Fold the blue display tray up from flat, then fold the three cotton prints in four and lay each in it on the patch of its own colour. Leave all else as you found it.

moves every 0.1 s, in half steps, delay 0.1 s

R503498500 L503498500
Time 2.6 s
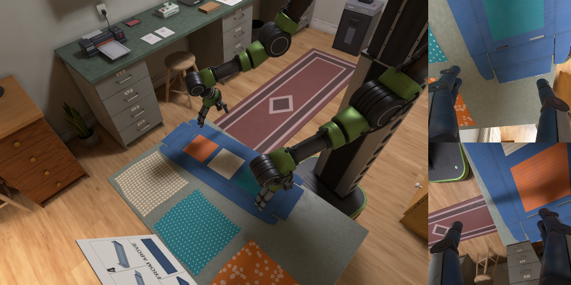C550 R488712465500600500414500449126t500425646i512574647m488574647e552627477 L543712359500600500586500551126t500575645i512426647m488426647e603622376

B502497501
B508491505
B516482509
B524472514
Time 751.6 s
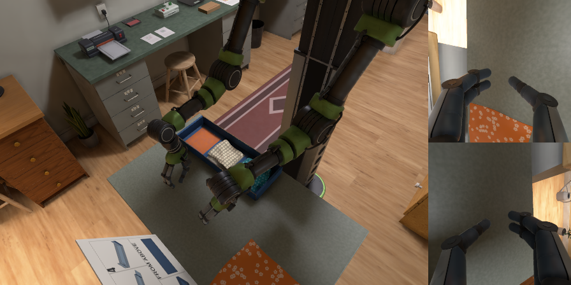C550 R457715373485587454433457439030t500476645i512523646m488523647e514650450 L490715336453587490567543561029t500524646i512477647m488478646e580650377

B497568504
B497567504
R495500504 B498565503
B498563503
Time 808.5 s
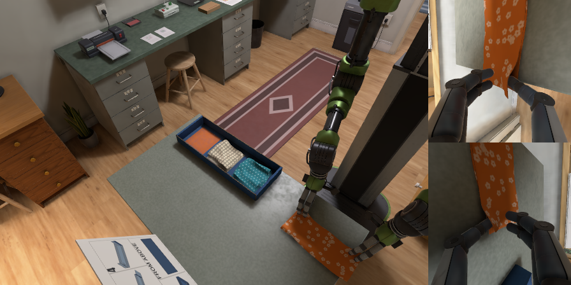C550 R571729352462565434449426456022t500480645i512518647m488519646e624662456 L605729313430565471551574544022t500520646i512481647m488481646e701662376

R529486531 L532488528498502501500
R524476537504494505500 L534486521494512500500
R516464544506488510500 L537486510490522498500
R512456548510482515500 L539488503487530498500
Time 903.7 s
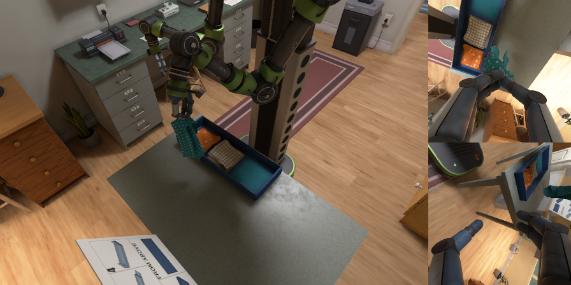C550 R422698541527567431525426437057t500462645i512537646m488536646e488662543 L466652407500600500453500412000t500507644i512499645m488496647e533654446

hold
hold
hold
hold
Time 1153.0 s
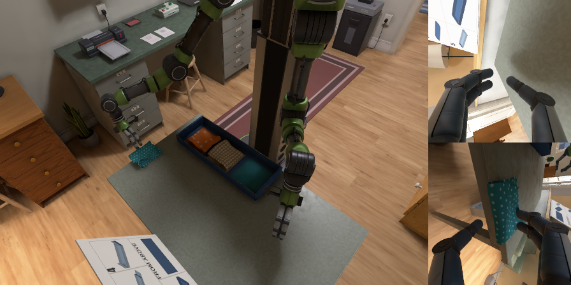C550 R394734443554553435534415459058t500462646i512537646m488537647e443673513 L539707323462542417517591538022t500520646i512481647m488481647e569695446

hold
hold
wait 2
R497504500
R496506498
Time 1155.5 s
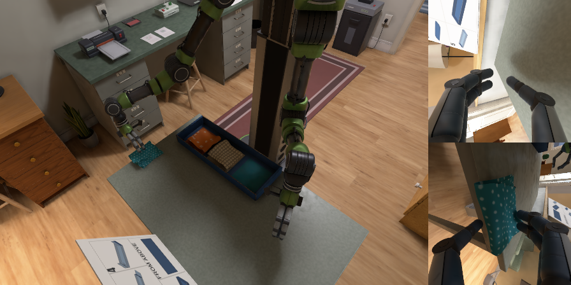C550 R399734437555551433533414461058t500462646i512537646m488537647e446675512 L539707323462542417517591538022t500520646i512481647m488481647e569695446

R508496494
R506494495
R505490496
R503488497
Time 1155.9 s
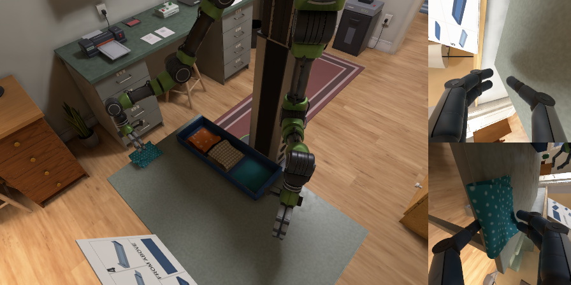C550 R400733436554551433533414461058t500462646i512537646m488537647e447676512 L539707323462542417517591538022t500520646i512481647m488481647e569695446

R502488499
R500488500
R498486501
R498486501
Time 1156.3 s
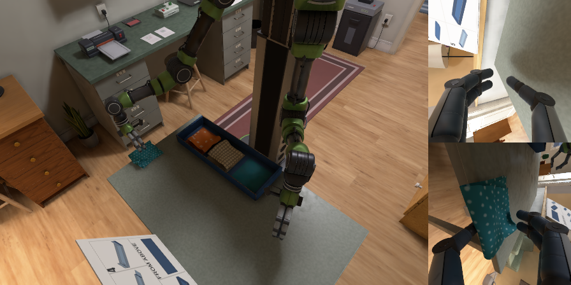C550 R401731436554551433533414461058t500462646i512537646m488537647e448676512 L539707323462542417517591538022t500520646i512481647m488481647e569695446

R498486501
R498488501
R498486501
R498486501
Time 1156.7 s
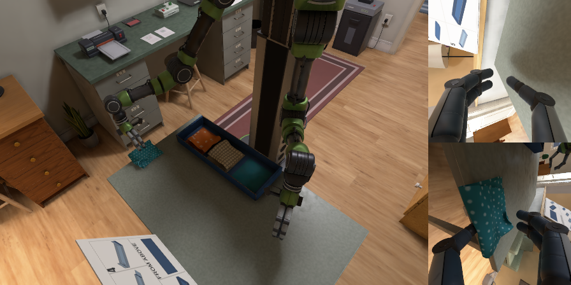C550 R401729436554551433533414461058t500462646i512537646m488537647e448676512 L539707323462542417517591538022t500520646i512481647m488481647e569695446

R500486500
R500488500
R503492497
R506496495
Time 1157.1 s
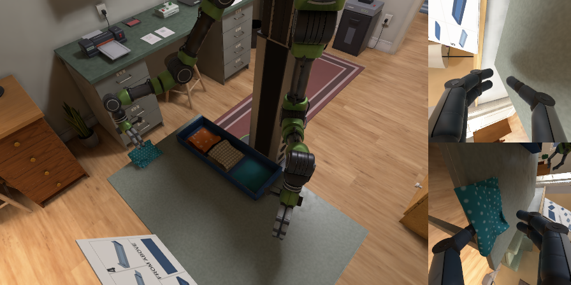C550 R401726436554551433533414461058t500462646i512537646m488537647e448677512 L539707323462542417517591538022t500520646i512481647m488481647e569695446

R509498492
hold
hold
R500502500
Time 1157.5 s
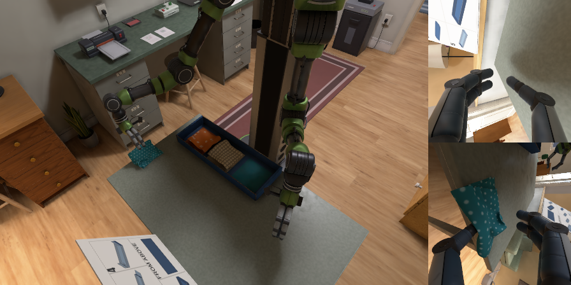C550 R402725434554551433533414461058t500462646i512537646m488537647e449677512 L539707323462542417517591538022t500520646i512481647m488481647e569695446

hold
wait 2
Rt500505500i500495500m500495500
R497504503
Rt500505500i500495500m500495500
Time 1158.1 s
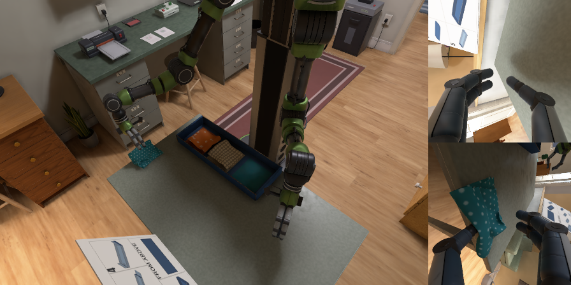C550 R402725434555551433533414461052t500465646i512534646m488534647e449677511 L539707323462542417517591538022t500520646i512481647m488481647e569695446

R498506504t500505500i500495500m500495500
R498506504t500505500i500495500m500495500
R498506504t500506500i500495500m500495500
Rt500506500i500495500m500495500
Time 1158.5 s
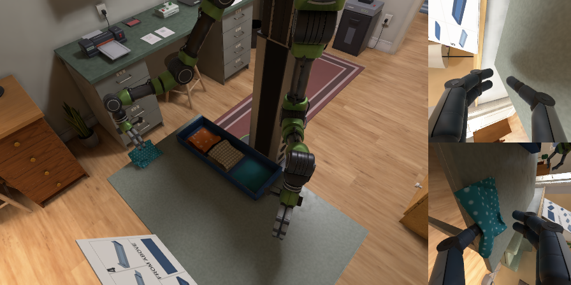C550 R402726434555551433533414461041t500471646i512528646m488529647e449677512 L539707323462542417517591538022t500520646i512481647m488481647e569695446

R497504503t500506500i500495500m500495500
R497504503t500506500i500495500m500495500
R497506503t500506500i500495500m500495500
Rt500506500i500495500m500495500
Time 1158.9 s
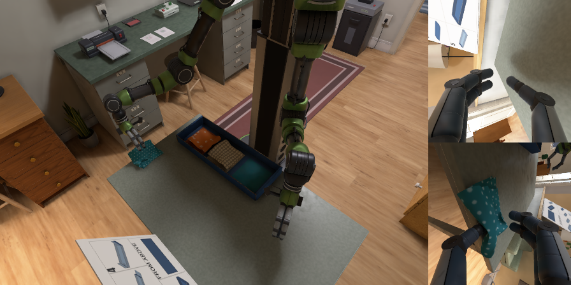C550 R402726435555551433533414461028t500478646i512523646m488523647e449677512 L539707323462542417517591538022t500520646i512481647m488481647e569695446

R498506504t500506500i500495500m500495500
Rt500506500i500495500m500495500
R498506504t500506500i500495500m500495500
Rt500506500i500495500m500495500
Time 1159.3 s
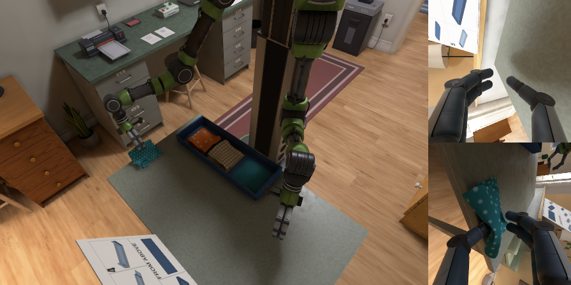C550 R402727435555551433533414461013t500486646i512516646m488516647e449677512 L539707323462542417517591538022t500520646i512481647m488481647e569695446

R497506503t500506500i500495500m500495500
Rt500506500i500495500m500494500
R497504503t500506500i500495500m500494500
R497504503t500506500i500495500m500494500
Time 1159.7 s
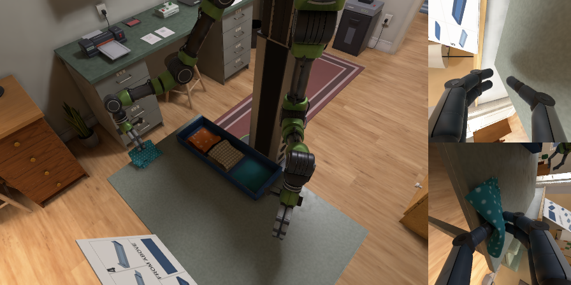C550 R402727435555551433533414461003t500491646i512512647m488511647e449677512 L539707323462542417517591538022t500520646i512481647m488481647e569695446

R497504503t500507499i500495500m500494499
R497504503t500503499i500494500m500493499
Ri500493499m500492499
Ri500491498m500497498
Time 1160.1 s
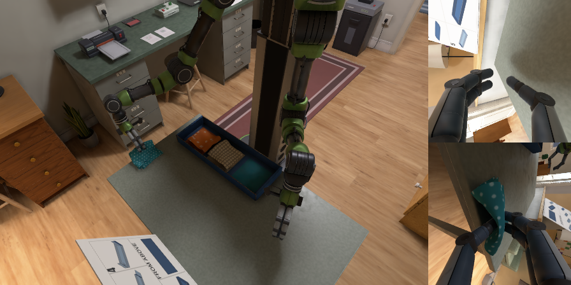C550 R402728435555551433533414461002t500491648i512510648m488509648e448677512 L539707323462542417517591538022t500520646i512481647m488481647e569695446

Ri500491498m500498498
hold
Rt500509497i500495498m500492498
Rt500512495i500493496m500489497
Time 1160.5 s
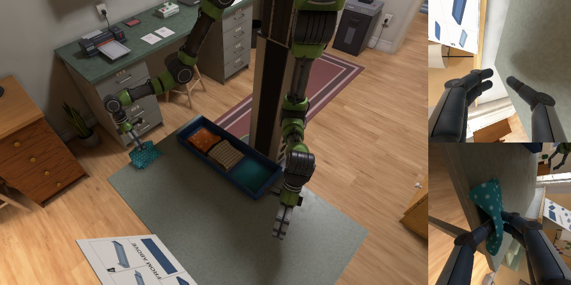C550 R402728435555551433533414461002t500490648i512507648m488510648e448677512 L539707323462542417517591538022t500520646i512481647m488481647e569695446

Rt500513494i500492495m500489496
Rt500513494
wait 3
R500496503e511496488 L498494504e500490479
R500482503e511482488 L498480504e500478479
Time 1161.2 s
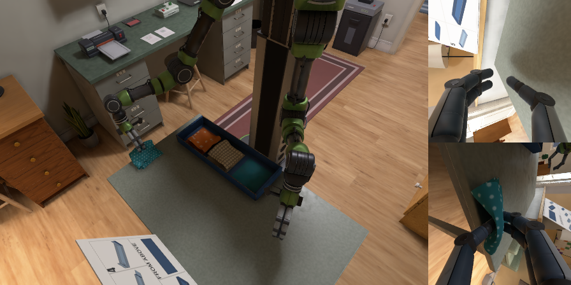C550 R402728435555551433533414461001t500491647i512509648m488509648e448677512 L539707323462542417517591538022t500520646i512481647m488481647e569695446

R498466501e511466488 L498464504e500460479
R498450501e511454488 L498448504e501448476
R498436501e511448488 L498434504e499442474
R500432503e511446488 L497432503e499440472
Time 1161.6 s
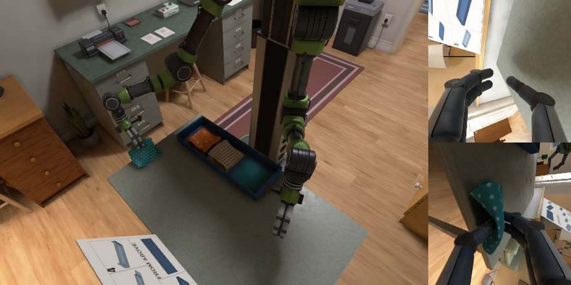C550 R402722435555551433533414461001t500491647i512509648m488509648e449670512 L539700323462542417517591538022t500520646i512481647m488481647e569688446

R500438503e511446488 L498436501e499440474
R498444504e511446488 L498442501e501440476
R498448501e511444488 L498444504e501440476
R498444501e510444487 L498442504e501440476
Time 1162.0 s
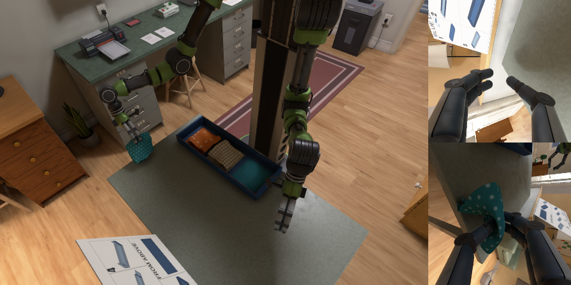C550 R402711435555551433533414461001t500491647i512509648m488509648e449661512 L539690323462542417517591538022t500520646i512481647m488481647e569679446

R498444501e511444488 L498442504e501440476
R498444501e511446488 L498444504e501440476
R500446503e511446488 L498444504e501440476
R500446503e512446487 L498446504e501440476
